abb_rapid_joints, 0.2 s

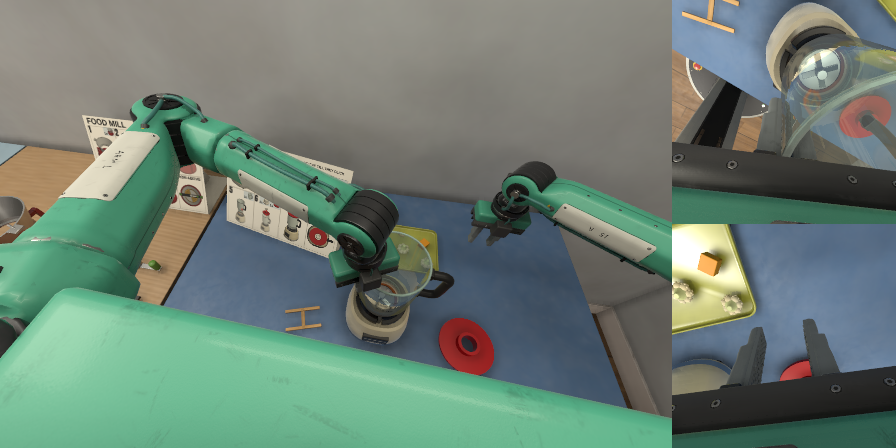R joints 65 52 -80 102 -107 83 -128, 563 -290 981, 0 0 -100, -4 -100 0, 36. L joints 83 20 -96 131 78 -85 -41, 336 2 1072, 0 -6 -100, 46 -89 5, 5. Torso joints 788. Base. Head 12 54. Camera 126 12 1569, 57 12 -82, 20 -98 0
T_ROB_R: MoveAbsJ [64.7,52.4,-79.9,102.1,-107.1,83.3,-128.0], vmax, fine, tool0;
T_ROB_R: g_MoveTo 36.2;
T_ROB_L: MoveAbsJ [82.6,19.9,-96.0,130.9,77.7,-85.0,-41.1], vmax, fine, tool0;
T_ROB_L: g_MoveTo 5.5;
Set_torso [788.2];
Set_base [0.0,0.0,0.0];
Set_head [11.5,54.5];

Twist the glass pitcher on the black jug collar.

T_ROB_R: MoveAbsJ [64.7,52.2,-79.9,102.0,-107.1,83.3,-128.1], vmax, fine, tool0;
T_ROB_L: MoveAbsJ [82.8,20.7,-96.4,130.6,77.5,-84.7,-45.1], vmax, fine, tool0;
T_ROB_L: g_MoveTo 0.0;
Set_base [0.0,0.1,0.0];
Set_head [11.7,54.5];
